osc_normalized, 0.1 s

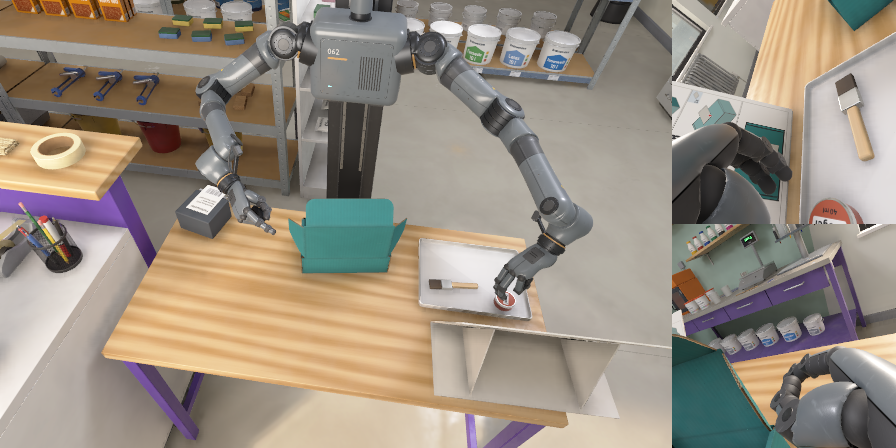R 577 -163 962, -9 88 -47, 100 7 -6, 0, tips 35 77 94, 30 110 121, 6 41 65, -13 38 60. L 660 487 886, 17 10 -98, -52 86 0, 64, tips 16 -7 124, 27 -87 125, 6 -87 125, -13 -40 66. Base. Camera 1311 75 1752, -68 -6 -73, -13 99 3

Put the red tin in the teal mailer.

[0.000, 0.000, 0.000, 0.000, 0.000, 0.000, 1.00, 0.000, 0.000, 0.000, 0.000, 0.000, 0.000, 0.000, 0.000, 0.000, 0.000, 0.000, 0.000, -0.004, 0.001, -0.047, 0.000, 0.000, 0.000, -0.33, 0.000, 0.000, 0.000, 0.000, 0.000, 0.000, 0.000, 0.000, 0.000, 0.000, 0.000, 0.000, 0.000, 0.000, 0.000]
